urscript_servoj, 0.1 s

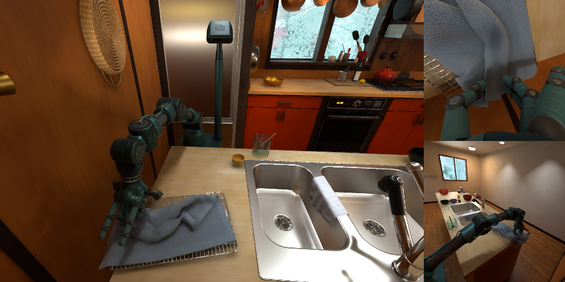R joints 4 54 41 6 73 3, 817 -74 993, 21 -5 -98, 95 -22 21, 28, tips 0 -24 145, 35 101 131, 12 22 147, -12 22 147, -35 102 130. Camera 1212 213 1552, -85 -5 -52, -7 100 0
servoj([0.0723, 0.9360, 0.7146, 0.1048, 1.2790, 0.0486])
rq_move(199)
set_thumb([0.000, -0.024, 0.145])
set_index([0.035, 0.101, 0.131])
set_middle([0.012, 0.022, 0.147])
set_ring([-0.012, 0.022, 0.147])
set_little([-0.035, 0.102, 0.130])

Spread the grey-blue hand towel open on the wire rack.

servoj([0.0495, 1.0156, 0.5436, 0.2190, 1.4216, -0.0311])
set_index([0.035, 0.104, 0.128])
set_middle([0.012, 0.022, 0.146])
set_ring([-0.012, 0.022, 0.146])
set_little([-0.035, 0.103, 0.129])
